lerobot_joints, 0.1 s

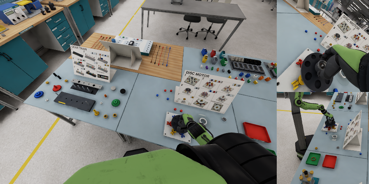R joints -34 35 108 -44 53, 298 -363 98, 0 0 -100, 91 -42 0, 34, tips 15 22 124, 24 71 125, 6 71 125, -10 42 56. Torso joints 914. Base. Head -10 56. Camera 120 -13 856, 55 -10 -83, -18 -98 0
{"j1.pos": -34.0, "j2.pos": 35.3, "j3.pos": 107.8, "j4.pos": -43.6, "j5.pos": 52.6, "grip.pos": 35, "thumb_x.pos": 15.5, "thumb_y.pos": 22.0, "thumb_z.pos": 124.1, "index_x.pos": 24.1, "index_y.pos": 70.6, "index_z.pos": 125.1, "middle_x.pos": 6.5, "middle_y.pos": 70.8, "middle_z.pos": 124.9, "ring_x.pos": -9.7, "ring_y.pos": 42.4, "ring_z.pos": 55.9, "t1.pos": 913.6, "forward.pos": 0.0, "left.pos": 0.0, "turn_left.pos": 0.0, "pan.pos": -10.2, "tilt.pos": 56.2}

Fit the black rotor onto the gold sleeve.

{"j1.pos": -33.9, "j2.pos": 35.1, "j3.pos": 107.7, "j4.pos": -43.7, "j5.pos": 52.4, "grip.pos": 20, "thumb_x.pos": 18.0, "thumb_y.pos": 49.7, "thumb_z.pos": 115.2, "index_x.pos": 22.0, "index_y.pos": 55.7, "index_z.pos": 121.1, "middle_x.pos": 6.0, "middle_y.pos": 57.6, "middle_z.pos": 120.6, "ring_x.pos": -9.7, "ring_y.pos": 42.4, "ring_z.pos": 55.8, "t1.pos": 913.7, "forward.pos": 0.0, "left.pos": 0.0, "turn_left.pos": 0.0, "pan.pos": -10.2, "tilt.pos": 56.2}
